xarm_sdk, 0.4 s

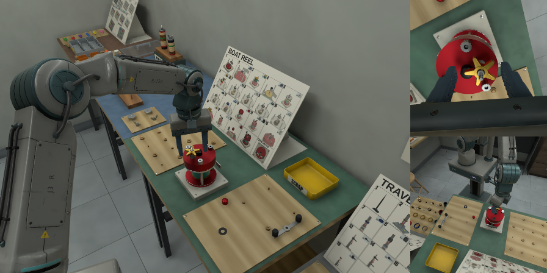R 435 440 139, -1 -1 -100, -99 11 0, 61. Camera 266 -257 731, 23 76 -61, 94 -33 -5
arm.set_servo_cartesian([434.9, 440.5, 138.7, 179.7, -0.4, -96.5])
arm.set_gripper_position(474)

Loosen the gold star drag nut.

arm.set_servo_cartesian([435.0, 440.7, 138.5, 179.7, -0.4, -96.5])
arm.set_gripper_position(214)
